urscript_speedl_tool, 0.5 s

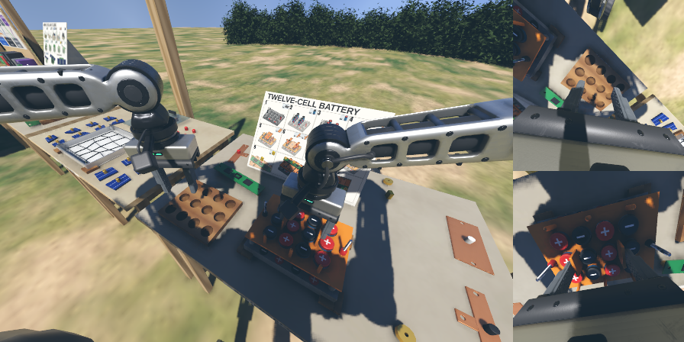R 109 356 225, 0 100 0, -86 0 50, 88. L -171 278 268, 0 100 0, -100 0 2, 50. Base. Head 12 41. Camera 460, 0 65 76, 100 0 0

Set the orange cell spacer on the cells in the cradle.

speedl(in_tool([0.000, 0.000, 0.013, 0.00, 0.00, 0.00]), a=5) # right
rq_move(74) # right
speedl(in_tool([0.000, 0.000, 0.000, 0.00, 0.00, 0.00]), a=5) # left
rq_move(140) # left
set_base([0.000, 0.000, 0.000])
set_head([0.00, 0.00])
